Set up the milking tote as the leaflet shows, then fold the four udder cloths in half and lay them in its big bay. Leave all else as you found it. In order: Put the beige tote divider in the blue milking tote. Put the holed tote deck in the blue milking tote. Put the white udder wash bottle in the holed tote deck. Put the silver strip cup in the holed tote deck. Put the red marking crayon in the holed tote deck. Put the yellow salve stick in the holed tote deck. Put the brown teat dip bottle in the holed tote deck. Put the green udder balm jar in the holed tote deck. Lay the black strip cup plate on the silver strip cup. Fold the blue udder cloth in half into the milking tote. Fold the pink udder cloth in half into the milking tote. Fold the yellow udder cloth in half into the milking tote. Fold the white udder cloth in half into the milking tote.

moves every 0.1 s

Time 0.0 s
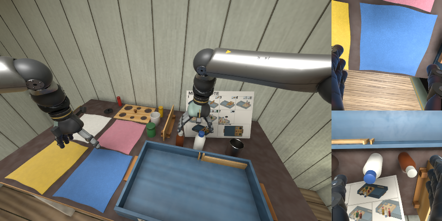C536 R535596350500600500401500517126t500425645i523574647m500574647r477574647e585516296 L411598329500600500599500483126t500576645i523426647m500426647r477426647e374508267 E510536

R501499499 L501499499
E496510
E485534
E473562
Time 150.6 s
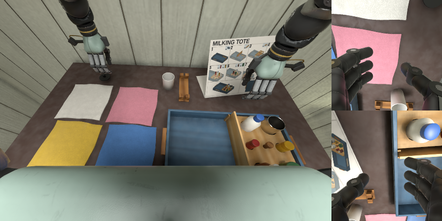C558 R583586330500600500494500400056t500462645i523535647m500536647r477536646e631505270 L431588369500600500506500600043t500531645i523470646m500470646r477470646e406499298 E500558

B529551501
B527547501
B523542500
B521537500
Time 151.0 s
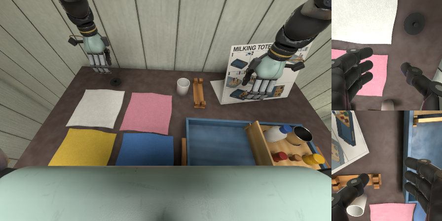C558 R583586330500600500494500400056t500462645i523535647m500536647r477536646e630505271 L432589369500600500506500600043t500531645i523470646m500470646r477470646e406499298 E500558

B518531500
B515525500
B511520500
B508514500
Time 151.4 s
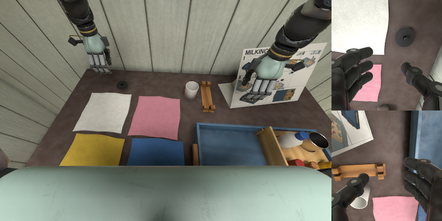C558 R583586330500600500494500400056t500462645i523535647m500536647r477536646e629505271 L432588369500600500506500600043t500531645i523470646m500470646r477470646e404499299 E500558

B504507500
hold
hold
hold
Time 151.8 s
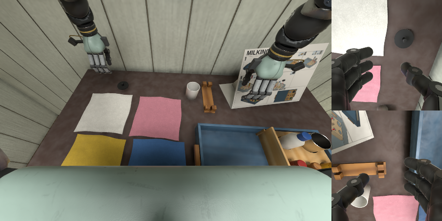C558 R583586330500600500494500400056t500462645i523535647m500536647r477536646e627505272 L431588369500600501506499600043t500531645i523470646m500470646r477470646e403499300 E500558

hold
hold
hold
hold
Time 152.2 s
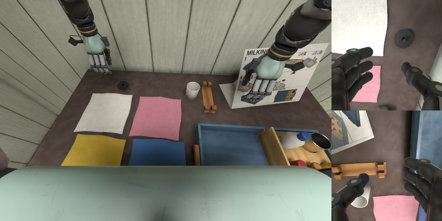C558 R583586330500600500494500400056t500462645i523535647m500536647r477536646e628505272 L432588369500600500506500600043t500531645i523470646m500470646r477470646e403499300 E500558

hold
L500506503
L500514508
L500523514e506521518
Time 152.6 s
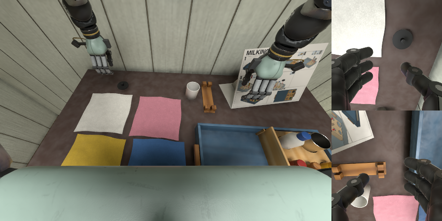C558 R583586330500600500494500400056t500462645i523535647m500536647r477536646e627505272 L432592372500600500506500600043t500531645i523470646m500470646r477470646e404501302 E500558

L500530518e508527521
L499535521e512528522
L500536521e513532523
L501533518e512529519
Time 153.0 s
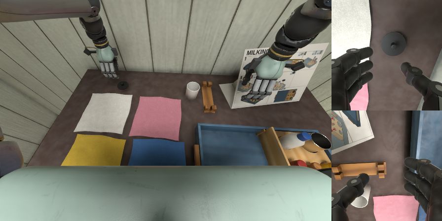C558 R583586330500600500494500400056t500462645i523535647m500536647r477536646e627505272 L432608381500600500506500600043t500531645i523470646m500470646r477470646e408513311 E500558

L501530513t500499499i500501500m500501500r500501500e511525515
L501526508t500497499e508523512
L501523504t500493499i500502500m500503500r500503500e503521508
L500517501t500499500i500499500m500499500r500500501e502516506
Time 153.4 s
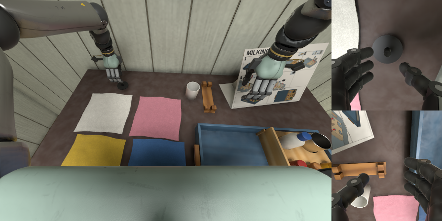C558 R583586330500600500494500400056t500462645i523535647m500536647r477536646e627505272 L432619384500600500506500600038t500528644i523471646m500472646r477472646e411523316 E500558

L499512500t500495499i500502500m500503500r500503500e502511504
L499506499t500502500i500501500m500500501r500501500e503506503
Lm500501500r500500499e502504502
Lt500503501r500499500
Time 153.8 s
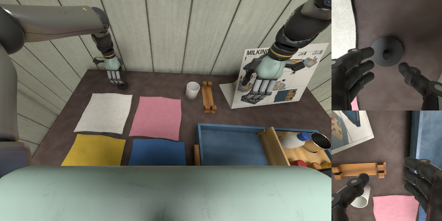C558 R583586330500600500494500400056t500462645i523535647m500536647r477536646e627505272 L432621385500600500506500600038t500528644i523472646m500472647r477472646e410525316 E500558

hold
Lt500500501r500501500
L500502498i500501500r500501500
L500506498t500498500m500501500r500502500
L499511498i500500501r500501500
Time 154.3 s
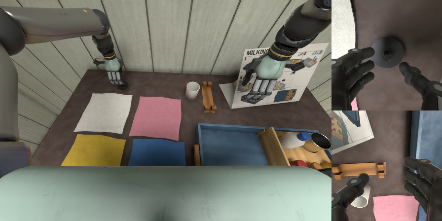C558 R583586330500600500494500400056t500462645i523535647m500536647r477536646e627505272 L432623385500600500506500600038t500528645i523473646m500473646r477473647e410526316 E500558

L499513498t500493498i500502500m500504499r500503499
L499513499t500498500i500501500m500501500r500501500
L499512499t500499500
L499509499t500491497i500505499m500504499r500505499e503512504
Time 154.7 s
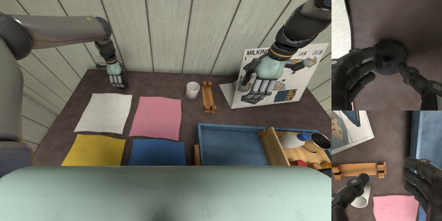C558 R583586330500600500494500400056t500462645i523535647m500536647r477536646e627505272 L432629384500600500506500600033t500526645i523473646m500474646r477474646e410530317 E500558

L500506499t500500501i500501500m500501500r500501500e501513503
L500505498t500498500i500501500r500501500e501509502
L499503498t500504501i500500501
hold
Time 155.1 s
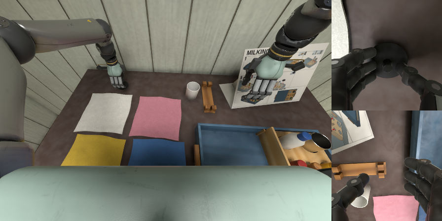C558 R583586330500600500494500400056t500462645i523535647m500536647r477536646e628505272 L432631384500600500506500600030t500524645i523475647m500476646r477476646e409533317 E500558

L500500499
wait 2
Lt500499500i500502499m500501500r500501500
Lt500495500i500506499m500504500r500504500
Lt500492500i500509500m500508500r500508500
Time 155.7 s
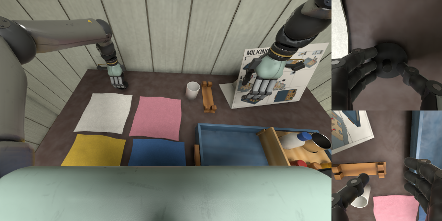C558 R583586330500600500494500400056t500462645i523535647m500536647r477536646e627505272 L432631384500600500506500600030t500524645i523477646m500477646r477477646e410533318 E500558

Lt500490500i500510500m500510500r500510500
Lt500496499i500501500m500501500r500501500
Lt500486495i500506498m500506498r500506498
Lt500499500i500502500m500501500r500501500
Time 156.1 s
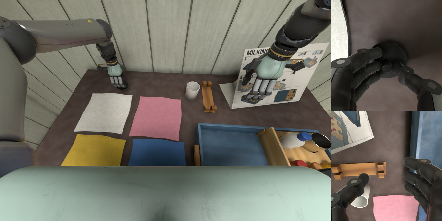C558 R583586330500600500494500400056t500462645i523535647m500536647r477536646e627505272 L432631384500600500506500600015t500516644i523484646m500483646r477484646e410533318 E500558

Li500503501m500503501r500503501
Lt500501501i500499501m500500501r500499501
Lt500487495i500505498m500506498r500505498
Lt500476488i500511495m500512495r500511495
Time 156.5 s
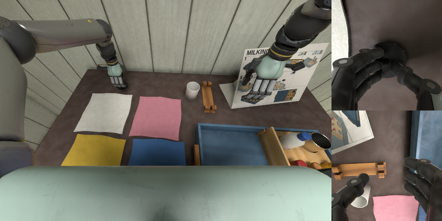C558 R583586330500600500494500400056t500462645i523535647m500536647r477536646e627505272 L432631385500600500506500600012t500514644i523487646m500484647r477486646e410533318 E500558

Lt500476487i500512495m500514494r500512495
Lt500480490i500509496m500518493r500509497
Lt500487494i500504499r500503500
Lt500491497i500500501m500519494r500500501
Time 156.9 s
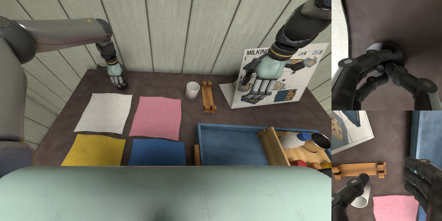C558 R583586330500600500494500400056t500462645i523535647m500536647r477536646e627505272 L432631385500600501506499600009t500506641i523499641m500479647r477497642e410533318 E500558

Lt500494498i500497502m500516496r500497502
Lt500496499i500496502m500514496r500496502
Lt500498500i500495502m500512497r500495502
Lt500500499i500495502m500510497r500495502
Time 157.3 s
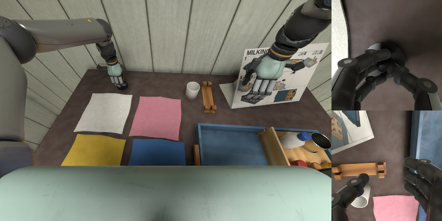C558 R583586330500600500494500400056t500462645i523535647m500536647r477536646e627505272 L432631385500600500506500600010t500509643i523495644m500481647r477494644e410533318 E500558

Lt500501500i500495502m500508498r500495502
Lt500501500i500496501m500506498r500495501
Li500496501
L499498499t500498499i500498500m500507497r500499500
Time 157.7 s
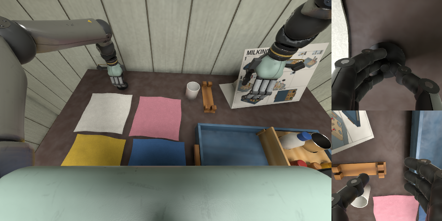C558 R583586330500600500494500400056t500462645i523535647m500536647r477536646e627505272 L432631384500600500506500600012t500513644i523490645m500483647r477488646e410533318 E500558

L499496499t500495498i500501500m500508497r500501500
L499492499t500491497i500503499m500509497r500503499
L499490499t500489496i500504499m500510497r500504499
L500490499t500490496
